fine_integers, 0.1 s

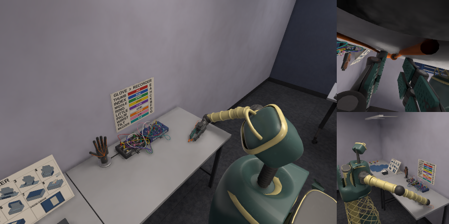R 705 -470 30, -12 95 -30, -99 -12 1, 32. Base. Camera -9 565 1152, 58 -58 -58, -70 -72 3
70507,-46977,2961,-15292,13651,11328,3179,0,0,0

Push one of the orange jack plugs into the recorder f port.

70499,-46346,2721,-15283,13662,11326,3179,-1,0,-2
